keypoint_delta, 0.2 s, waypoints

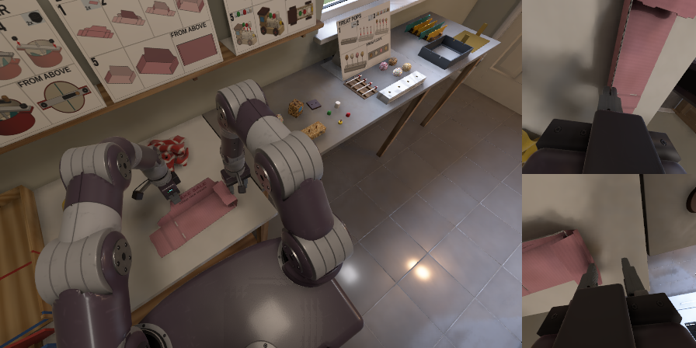R -90 804 452, 0 100 0, 88 0 48, 45. L -311 778 387, 9 99 -11, 62 -14 -77, 1. Base. Camera 867, 0 84 54, 100 0 0

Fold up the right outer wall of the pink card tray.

R497506500498500497506499502 L501506500497500503503499496 B500500500
